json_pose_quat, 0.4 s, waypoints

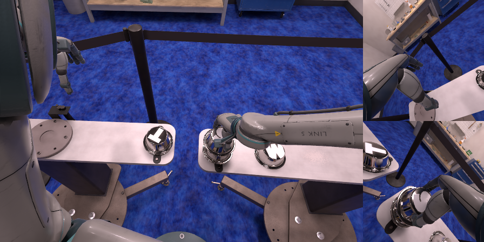R 497 -7 109, 0 0 -100, 87 50 0, 76, tips 15 3 122, 23 94 122, 6 94 123, -8 29 64, -17 31 56. L 429 418 335, 0 0 -100, -94 -33 0, 93, tips 15 10 122, 21 -103 119, 4 -105 123, -13 -106 119, -28 -102 98. Camera 119 21 696, 55 17 -81, 29 -96 0
{"right": {"position": [0.497, -0.007, 0.109], "rotation": [0.001, -0.500, -0.866, 0.000], "gripper": 0.076, "thumb": [0.015, 0.003, 0.122], "index": [0.023, 0.094, 0.122], "middle": [0.006, 0.094, 0.123], "ring": [-0.008, 0.029, 0.064], "little": [-0.017, 0.031, 0.056]}, "left": {"position": [0.429, 0.418, 0.335], "rotation": [0.000, -0.815, 0.579, 0.000], "gripper": 0.093, "thumb": [0.015, 0.010, 0.122], "index": [0.021, -0.103, 0.119], "middle": [0.004, -0.105, 0.123], "ring": [-0.013, -0.106, 0.119], "little": [-0.028, -0.102, 0.098]}}

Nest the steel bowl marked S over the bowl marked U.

{"right": {"position": [0.497, -0.007, 0.105], "gripper": 0.062, "thumb": [0.016, 0.033, 0.119], "index": [0.023, 0.085, 0.123], "middle": [0.007, 0.076, 0.122], "ring": [-0.008, 0.029, 0.063], "little": [-0.017, 0.032, 0.056]}}
